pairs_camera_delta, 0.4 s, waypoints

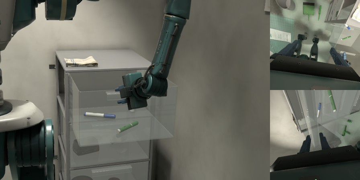R -50 18 1213, -51 16 84, 19 98 -6, 31. L -429 -275 1163, -4 95 30, 95 -6 30, 110. Camera 564, 4 -95 -29

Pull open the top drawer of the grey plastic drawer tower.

R: position x=+2 y=+3 z=-4 rotation rx=-1.2 ry=+0.0 rz=-1.7 grip=+14 | L: position x=+0 y=+0 z=+0
